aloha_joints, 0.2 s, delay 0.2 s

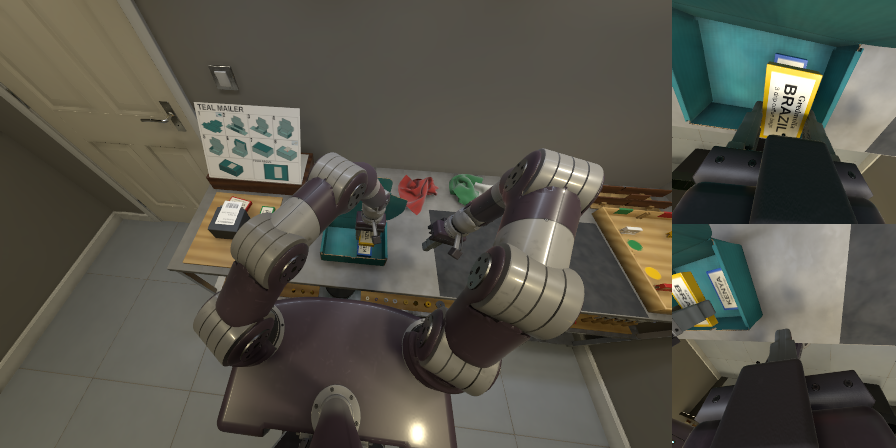R joints 23 24 41 92 30 34 -50, 394 -262 155, 0 31 -95, 0 -95 -31, 0. L joints -34 47 26 75 0 33 34, 437 -64 112, -1 1 -100, -1 -100 -1, 56. Torso joints 790. Base. Head 6 58. Camera 12 5 862, 53 6 -85, 10 -99 0
[-0.592, 0.822, 0.447, 1.303, -0.002, 0.577, 0.587, 0.59, 0.401, 0.421, 0.714, 1.604, 0.530, 0.594, -0.869, 0.00, 0.790, 0.000, 0.000, 0.000, 0.104, 1.011]

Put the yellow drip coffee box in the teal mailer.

[-0.592, 0.939, 0.468, 1.236, -0.001, 0.495, 0.595, 0.49, 0.401, 0.422, 0.714, 1.603, 0.529, 0.595, -0.868, 0.00, 0.790, 0.000, 0.000, 0.000, 0.103, 1.011]
